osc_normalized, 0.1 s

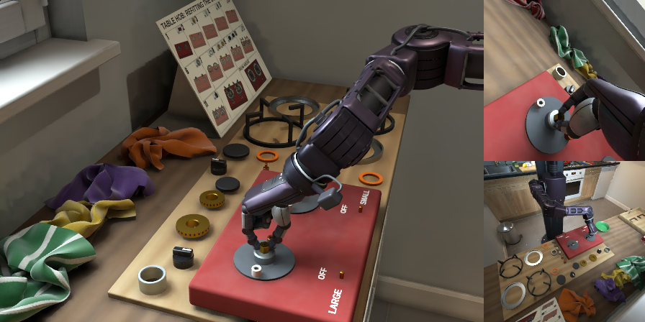R 493 186 88, 0 0 -100, 94 33 0, 2, tips 8 28 103, 14 48 105, 6 38 53, -8 36 47, -18 35 43. Base. Camera 201 756 586, 44 -76 -49, -87 -50 0

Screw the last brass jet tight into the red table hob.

[0.003, 0.001, 0.003, 0.001, -0.001, 0.026, 1.00, 0.006, 0.006, 0.000, 0.000, 0.000, 0.000, 0.000, 0.000, 0.000, 0.000, 0.000, 0.000, 0.000, 0.000, 0.000, 0.000, 0.000, 0.000]
